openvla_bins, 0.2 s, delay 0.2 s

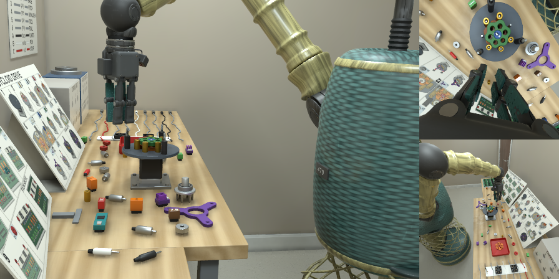R -209 -57 1009, -5 97 24, 62 22 -75, 21. Camera 375, 5 -97 -23

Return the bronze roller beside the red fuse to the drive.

106 163 115 125 174 139 49
